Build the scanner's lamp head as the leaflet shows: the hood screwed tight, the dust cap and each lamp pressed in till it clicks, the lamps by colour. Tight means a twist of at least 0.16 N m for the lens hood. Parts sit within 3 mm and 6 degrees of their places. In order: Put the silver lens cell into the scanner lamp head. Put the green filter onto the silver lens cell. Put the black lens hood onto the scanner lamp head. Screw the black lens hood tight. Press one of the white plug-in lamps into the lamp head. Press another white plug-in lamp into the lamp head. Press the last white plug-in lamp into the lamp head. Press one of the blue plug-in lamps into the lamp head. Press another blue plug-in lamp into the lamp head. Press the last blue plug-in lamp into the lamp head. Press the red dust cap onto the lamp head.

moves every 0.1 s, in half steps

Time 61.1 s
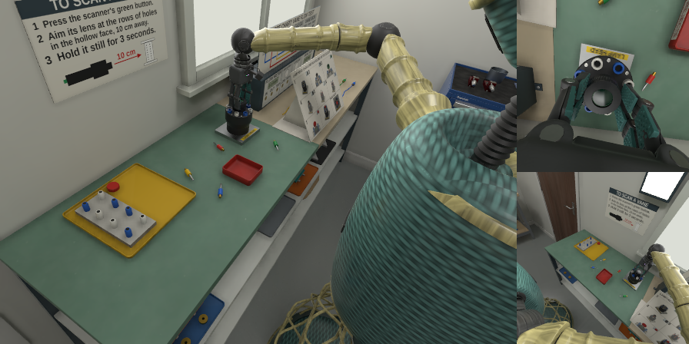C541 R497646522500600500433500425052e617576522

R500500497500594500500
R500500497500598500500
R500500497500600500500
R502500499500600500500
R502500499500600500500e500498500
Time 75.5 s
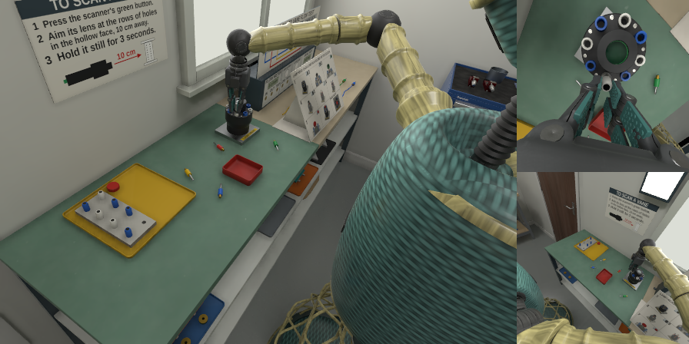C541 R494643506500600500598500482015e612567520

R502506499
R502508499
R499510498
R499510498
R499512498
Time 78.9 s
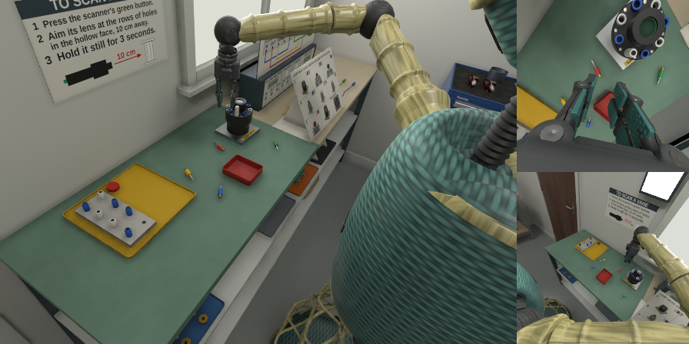C541 R484630490500600500600500501030e603560517

R447510406500478500500
R446510407498476501500
R444508408498476501500e422494479
R446508407500476500500e420496476
R446510407500476500500
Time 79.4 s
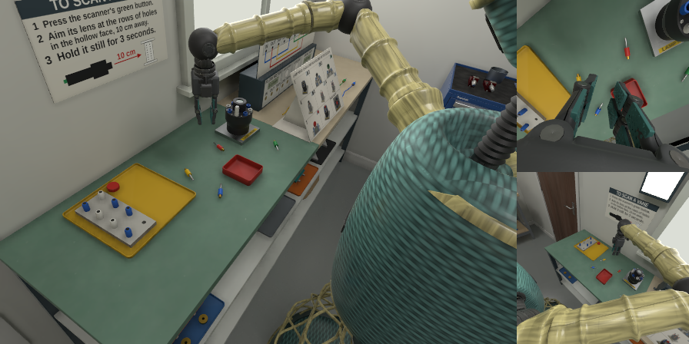C541 R469633465500600501597500523030e581556511

R444508408498476501500
R446508407498476501500
R447508409500478500500
R444508408500478500500e419504459
R444508408498476501500
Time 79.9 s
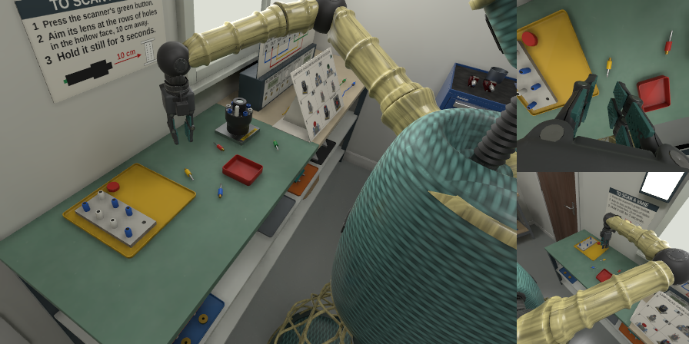C541 R454636439501600500590499544030e558554500

R446510410498476501500
R446508407498476501500
R446508407500476503500
R446508407501478502500
R446508410500478500500e427514441
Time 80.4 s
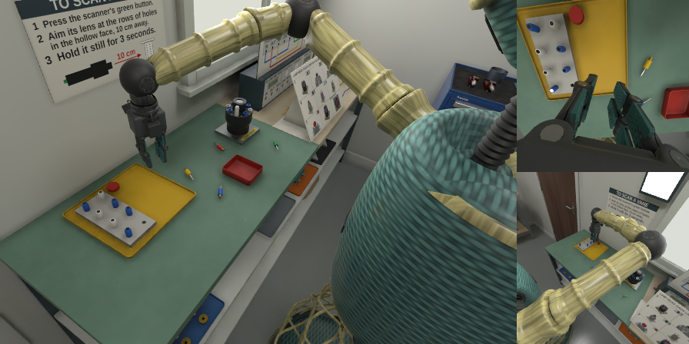C541 R441638417500600500579499561030e537555485

R444508408498476501500e429520440
R444510408498476501500e432518434
R447512409500476503500e434518430
R451526413500476503500
R453542422500478503500
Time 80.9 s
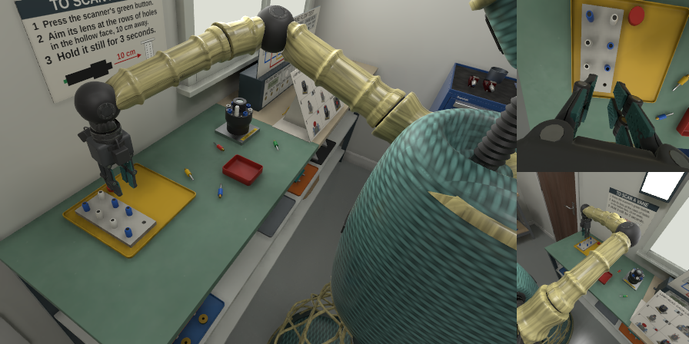C541 R425643390500600500561500579030e518561466

R464562441500478500500
R478574464500478500500
R490570485500480503500
R497556497500486503500
R502540499498492501500
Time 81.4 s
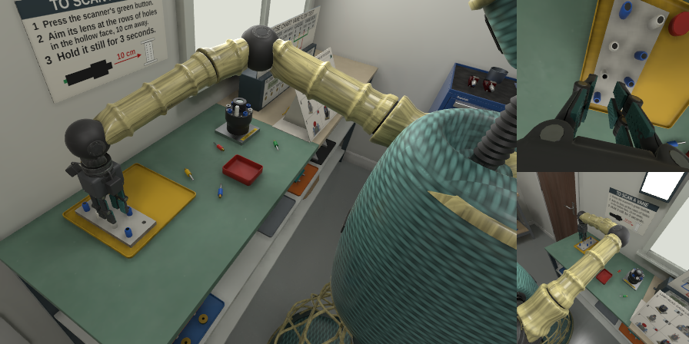C541 R421660383500600500547500588030e509571458

R500526497
R500512500
hold
hold
hold
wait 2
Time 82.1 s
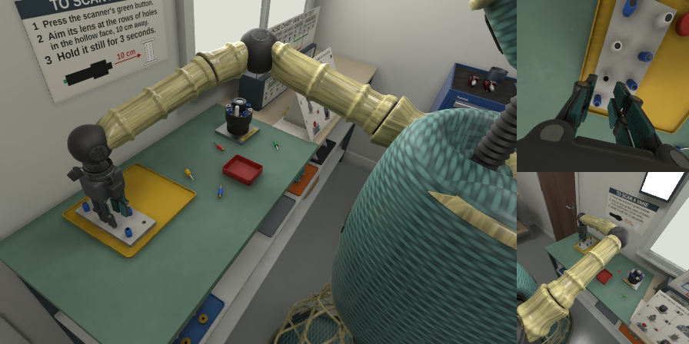C541 R420662383500600499546501589030e509573458

R501500502
hold
hold
hold
R500514500
R502530499
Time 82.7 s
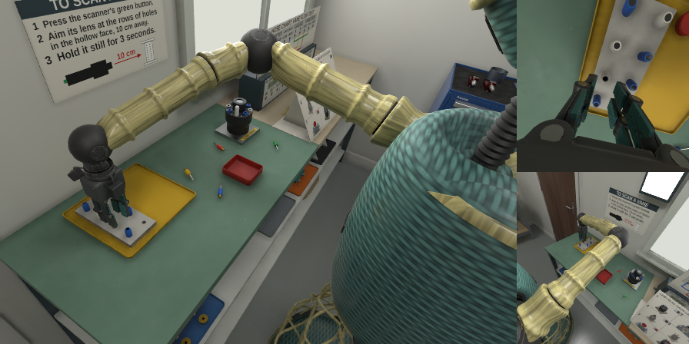C541 R421663383500600499546501589030e509574459

R502542499
R500540497
R500530497
R500516500
R500506500
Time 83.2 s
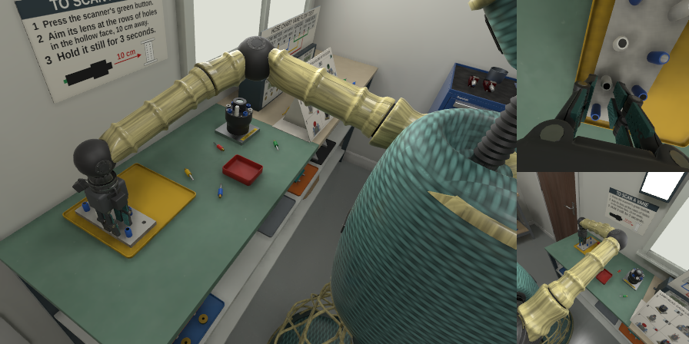C541 R421672383500600499546500589030e508579458

hold
R500500500500500500470
hold
hold
hold
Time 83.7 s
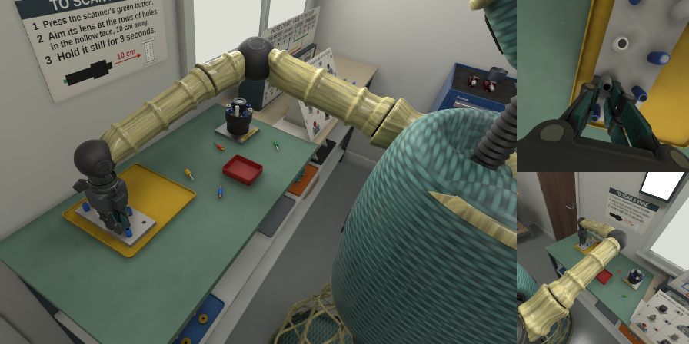C541 R421673383500600499546501589015e508579458

hold
hold
R502486499
R502470499
R500452500
R500438500
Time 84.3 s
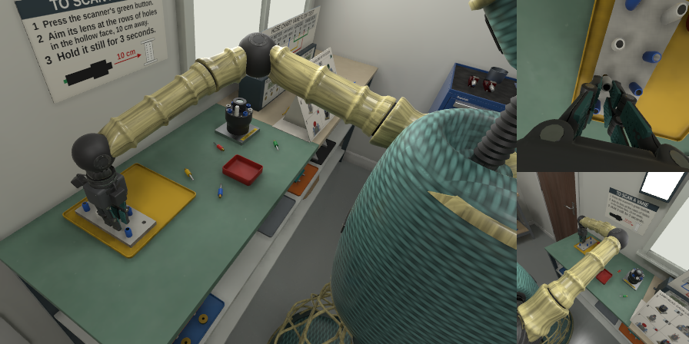C541 R421668383500600499546501589015e509575458

R503420503
R507408512502498499500e520458515
R521410532502496499500
R536424553500494500500
R549446571500494500500
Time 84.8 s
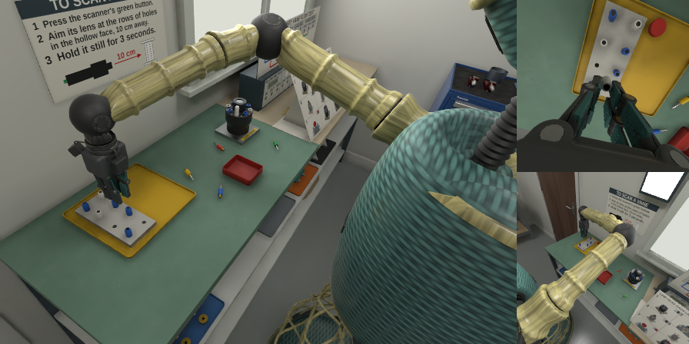C541 R425644389499600500544500590015e516564465

R556466583500496497500
R559482589500496497500
R559488589499494498500
R562490589499494498500
R561488589502496499500e575500568
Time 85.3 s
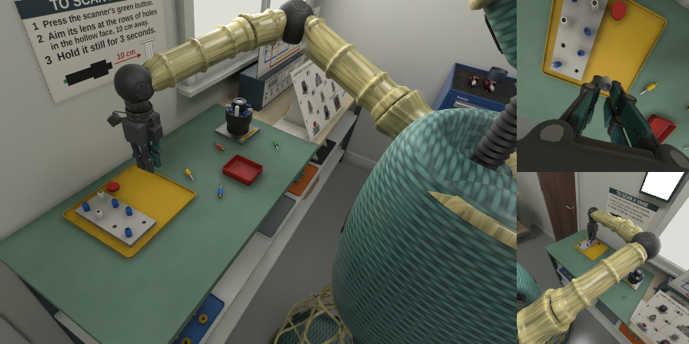C541 R441638413499600499539501592015e535559485

R560488588502496499500
R559490589500494497500
R560490591500494497500
R561490589500494497500
R560488588
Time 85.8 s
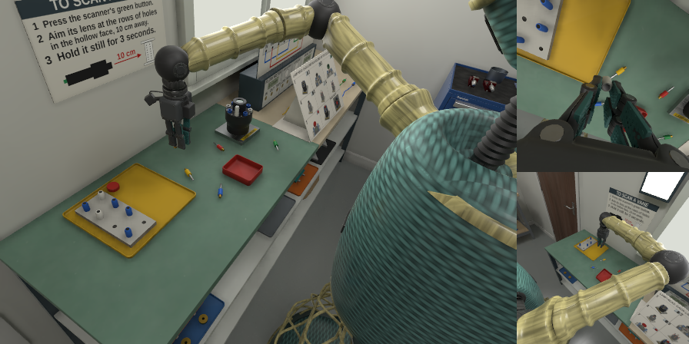C541 R457635437500600500534500594015e558559502

R560488588500496500500e587512548
R560488588500494500500e590512545
R560488588502494499500e587512539
R559488586502494499500
R557490588
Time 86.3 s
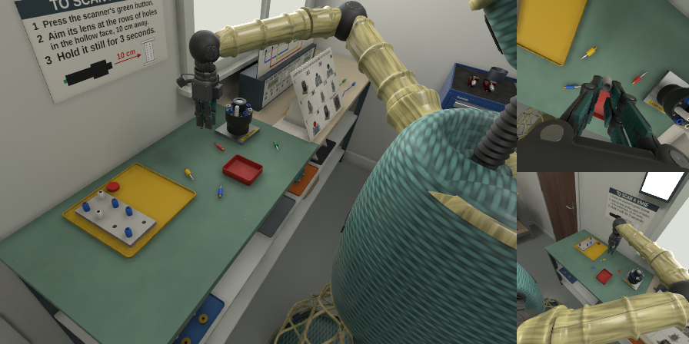C541 R474632461499600500530500595015e582562513

R557488588500496497500
R560488588500494497500
R560488588502494499500e583522522
R559488586500494500500
R559488586500494500500
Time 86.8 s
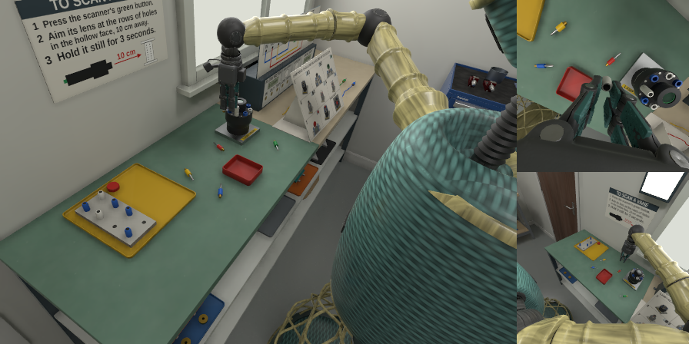C541 R488629483500600500526500597015e606567520

R559488586502496499500
R559486586502496499500
R559488586502494499500
R557496588502494499500e564530504
R555508582502496499500e559530503
